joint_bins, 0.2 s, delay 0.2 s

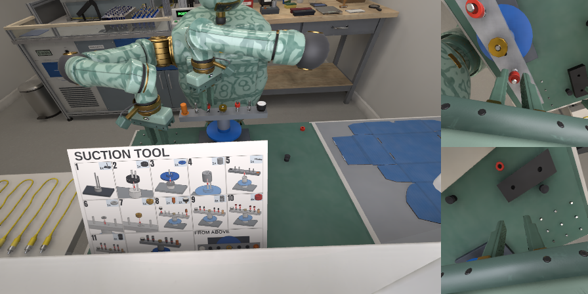R joints 116 46 -90 109 -120 119 43, 500 -205 140, -1 -1 -100, -33 -94 2, 30. L joints 121 3 -81 104 -112 117 -65, 376 -57 187, 0 0 -100, 77 -64 0, 22. Torso joints 195. Base. Camera 986 -5 577, -72 -2 -70, 2 100 -5

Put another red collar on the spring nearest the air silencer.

129 128 128 126 128 128 128 69 132 128 130 127 131 130 126 69 128 128 128 128
